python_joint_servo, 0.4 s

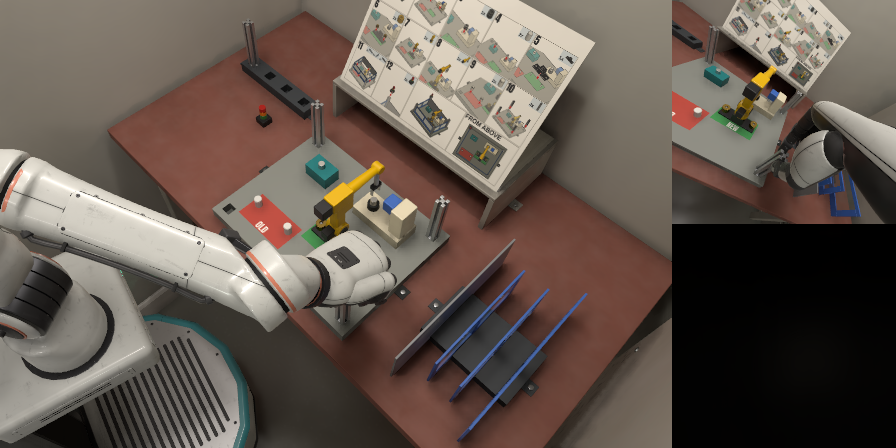R joints 45 0 112 26 60 -93, 505 -261 137, 4 1 -100, 98 17 4, 4, tips 22 48 176, 23 83 178, 10 64 89, -14 61 79, -31 59 72. Torso joints 425. Base. Camera 288 -578 956, 28 45 -85, 85 -53 0
arm.servo_j([0.784, -0.006, 1.958, 0.450, 1.039, -1.619])
arm.gripper.move(0.004)
arm.move_thumb(0.022, 0.048, 0.176)
arm.move_index(0.023, 0.083, 0.178)
arm.move_middle(0.010, 0.064, 0.089)
arm.move_ring(-0.014, 0.061, 0.079)
arm.move_little(-0.031, 0.059, 0.072)
torso.move(0.425)
base.move(0.000, 0.000, 0.000)

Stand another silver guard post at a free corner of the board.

arm.servo_j([0.784, -0.006, 1.958, 0.448, 1.040, -1.618])
arm.gripper.move(0.009)
arm.move_thumb(0.022, 0.044, 0.176)
arm.move_index(0.022, 0.086, 0.178)
arm.move_ring(-0.015, 0.061, 0.079)
arm.move_little(-0.031, 0.059, 0.073)
